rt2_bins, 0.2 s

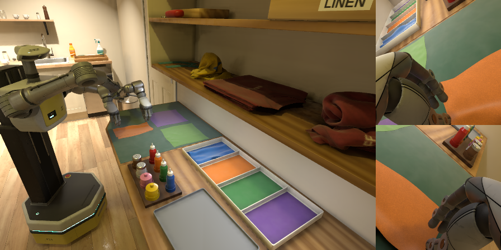R 479 59 63, 0 0 -100, 60 -80 0, 15, tips 16 35 135, 26 66 136, 7 67 135, -11 43 71. L 655 158 62, 0 0 -100, -66 75 0, 16, tips 16 -35 135, 25 -68 135, 7 -67 135, -11 -43 71. Base. Camera 982 -1160 699, -2 89 -46, 100 3 2

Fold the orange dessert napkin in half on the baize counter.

0 125 121 129 128 128 127 236 128 129 128 128 127 128 128 126 128 128 128 128 131 119 125 128 128 127 236 128 127 128 128 131 128 128 131 128 128 128 128 128 128 128
